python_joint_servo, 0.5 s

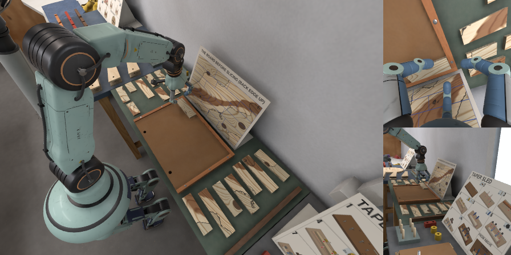R joints -26 8 104 -4 53 -18, 405 203 60, 6 6 -100, 69 72 9, 58, tips 0 -37 139, 32 19 138, -32 19 138. Torso joints 139. Base. Camera 209 -352 693, 23 49 -84, 90 -44 0
arm.servo_j([-0.458, 0.142, 1.821, -0.075, 0.917, -0.322])
arm.gripper.move(0.058)
arm.move_thumb(0.000, -0.037, 0.139)
arm.move_index(0.032, 0.019, 0.138)
arm.move_middle(-0.032, 0.019, 0.138)
torso.move(0.139)
base.move(0.000, 0.000, 0.000)

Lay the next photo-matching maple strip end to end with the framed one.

arm.servo_j([-0.553, 0.191, 1.757, -0.079, 1.013, -1.194])
arm.move_thumb(0.000, -0.037, 0.138)
